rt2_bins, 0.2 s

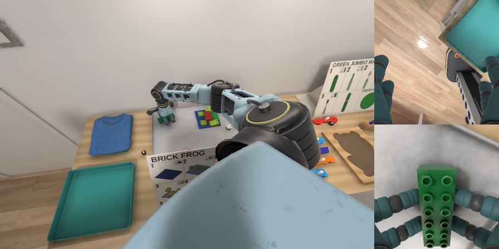R 525 -345 7, 0 0 -100, 95 -30 0, 26, tips 19 -21 108, 19 21 108, -19 21 108, -19 -21 108. L 456 341 370, 0 0 -100, 0 -100 0, 112, tips 19 66 131, 19 -66 131, -19 -66 131, -19 66 131. Base. Head -48 55. Camera 103 -53 676, 38 -43 -82, -74 -67 0

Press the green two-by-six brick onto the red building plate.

0 120 120 148 128 128 106 230 128 127 129 128 128 128 128 128 128 128 128 128 128 128 128 128 128 128 0 128 128 128 128 128 128 128 128 128 128 128 128 128 128 128 128 128
